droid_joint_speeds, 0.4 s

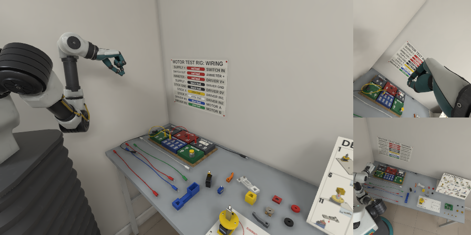R joints 38 -8 133 -58 -107 -2, 379 -338 469, 20 -39 -90, 60 -68 43, 0, tips 15 40 124, 17 51 125, 6 44 71, -10 40 63, -21 39 57. Torso joints 452. Base. Camera -459 -511 580, 91 -7 -41, -11 -99 -7

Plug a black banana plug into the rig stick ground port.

[-0.25, 0.01, 0.01, 0.11, 0.06, 0.11, 0.95, 0.000, -0.040, 0.004, -0.005, 0.043, 0.005, 0.000, 0.000, 0.007, 0.000, 0.001, 0.006, -0.001, 0.000, 0.004, 0.000, 0.000, 0.000, 0.000]
